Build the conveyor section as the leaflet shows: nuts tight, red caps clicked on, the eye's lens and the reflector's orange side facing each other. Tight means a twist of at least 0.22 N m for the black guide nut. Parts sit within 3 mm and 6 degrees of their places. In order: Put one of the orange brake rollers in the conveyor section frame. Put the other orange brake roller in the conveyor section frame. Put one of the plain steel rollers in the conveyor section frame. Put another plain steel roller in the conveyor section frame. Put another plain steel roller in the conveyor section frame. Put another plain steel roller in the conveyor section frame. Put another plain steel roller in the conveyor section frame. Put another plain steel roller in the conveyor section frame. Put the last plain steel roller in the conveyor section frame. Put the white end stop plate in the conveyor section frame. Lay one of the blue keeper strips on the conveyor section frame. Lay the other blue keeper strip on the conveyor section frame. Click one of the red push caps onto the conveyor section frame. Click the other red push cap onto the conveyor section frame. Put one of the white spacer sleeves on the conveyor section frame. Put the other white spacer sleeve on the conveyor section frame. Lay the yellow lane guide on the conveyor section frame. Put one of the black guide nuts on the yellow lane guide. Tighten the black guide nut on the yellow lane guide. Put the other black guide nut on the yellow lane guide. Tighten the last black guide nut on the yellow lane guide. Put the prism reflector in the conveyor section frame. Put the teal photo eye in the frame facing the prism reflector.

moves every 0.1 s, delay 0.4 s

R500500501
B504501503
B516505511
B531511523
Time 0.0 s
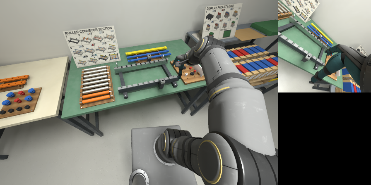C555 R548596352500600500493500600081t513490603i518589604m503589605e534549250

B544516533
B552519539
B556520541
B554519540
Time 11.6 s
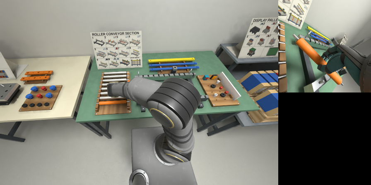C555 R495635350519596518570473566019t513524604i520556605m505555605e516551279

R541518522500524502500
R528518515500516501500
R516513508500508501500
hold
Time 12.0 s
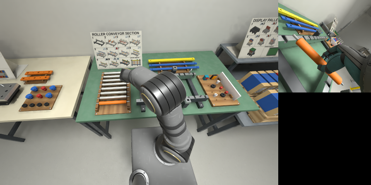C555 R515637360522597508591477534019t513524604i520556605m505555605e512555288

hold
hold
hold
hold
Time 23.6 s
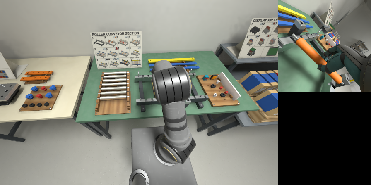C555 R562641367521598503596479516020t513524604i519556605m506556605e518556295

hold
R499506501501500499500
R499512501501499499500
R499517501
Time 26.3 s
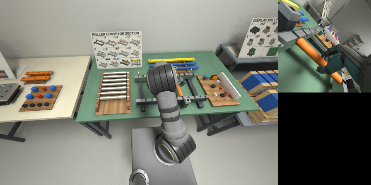C555 R570651370521598502597479507031t512518604i520561605m505561605e516563305

R442488489500478498500
R431493487500474498500
R426496486501472498500
R424499486501471498500
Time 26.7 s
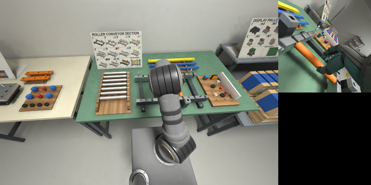C555 R568644369521598502597478511031t512518604i520561605m505561605e517559300

R424500485501471498500
R424502485501471498500
R424502485501471498500
R424503486501471499500
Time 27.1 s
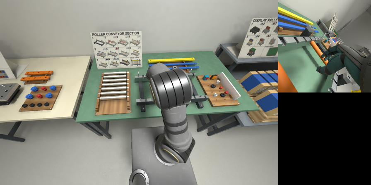C555 R550641366522597508592476532031t512518604i520561605m505561605e517553288

R424504486501471499500
R425505486502471499500
R425506486502471499500
R425507486502471500500
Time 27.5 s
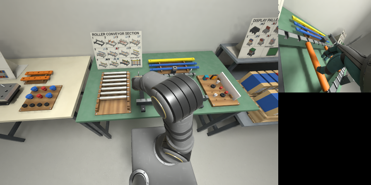C555 R521641361521596518572473563031t512517604i520561605m505561605e518551281

R425508486502471500500
R425509486502471500500
R427509486502471500500
R431510487502472500500
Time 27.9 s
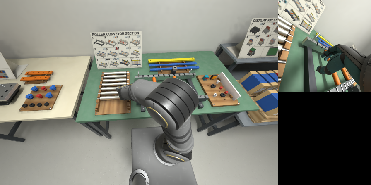C555 R496643357515595526547470583031t512517604i520561605m505561605e514551278

R441512489501476501500
R455513492501482501500
R472511495501488501500
R486506498
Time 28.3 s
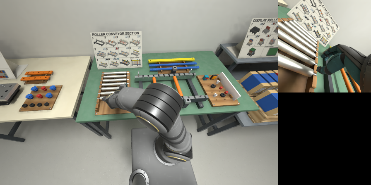C555 R470645352507595532517467593031t512517604i520561605m505561605e508554277

hold
hold
hold
hold
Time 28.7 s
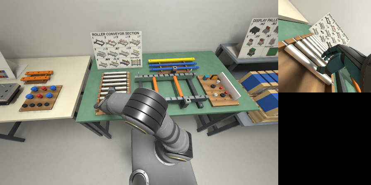C555 R453649349499594534495466594031t512517604i520561605m505561605e501557277

R502506502
R502512502
R502517502
R501518502499500501500
R501517501
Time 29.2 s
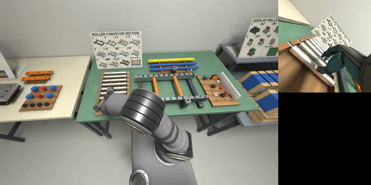C555 R451650349498594534493466594031t512517604i520561605m505561605e500558277

R501515501
R501510500500500500500
hold
hold
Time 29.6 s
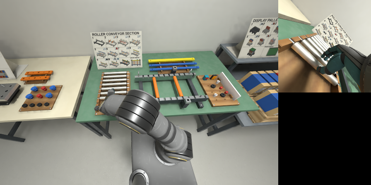C555 R452654349498594534493466594031t512517604i520561605m505561605e497560278

hold
Rt501503500i500497500m500497500
Rt501505500i500494500m500495500
R501499501t500505500m500495500
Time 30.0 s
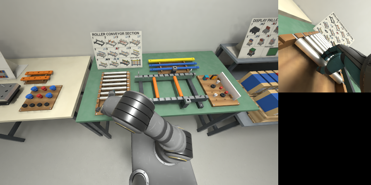C555 R452659349497594534493466594031t512517604i520561605m505561605e495562278

Rt500505500i500494500m500494500
Rt500502500i500499500m500497500
Rt500504499i499497499m500498499
Rt501510497i499495498m500496497
Rt501514496i499493498m500494497
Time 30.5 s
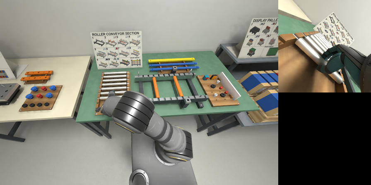C555 R451659349497594534493466594023t513521604i520557606m505557606e495562278

hold
Ri499493498m500494498
R501498500
R501491500
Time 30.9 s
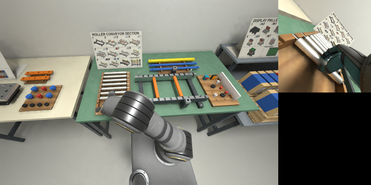C555 R451659349497594534493466594021t513522604i520555605m505556605e495562278

R501482500
R501474501
R502470500500501500500
R510464496500507500500
R521460492500514500500
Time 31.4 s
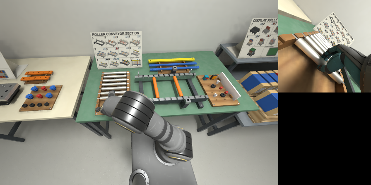C555 R452658349497594534493466594020t513523604i520555605m506555605e495562278

R535462488499523500500
R545468487499529500500
R551477489499533500500
R553484493499535499500
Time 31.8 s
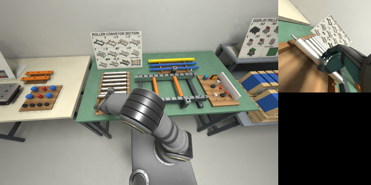C555 R452651349497594534494466594020t513523604i520555605m506555605e501557277

R553489498499536499500
R553493503499537499500
R553496508499537500500
R553499513499537500500
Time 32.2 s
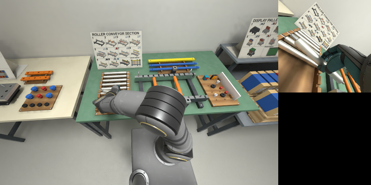C555 R465638345507594533522467592020t513523604i520555605m506555605e511552274

R552501519499536500500e488507512
R552503524499536500500
R552505529500536500500
R551508534500535500500
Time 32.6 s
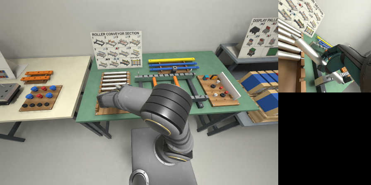C555 R480635344518595527553467578020t513523604i520555605m506555605e512552276

R550512537500534500500
R545516538500531500500t502514496m499494498
R536519532500525500500
R525519523500517501500
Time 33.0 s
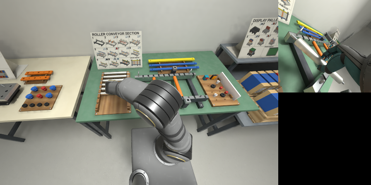C555 R500636351527595515583469546020t513523604i520555605m506555605e508554281

R514514513
hold
hold
hold
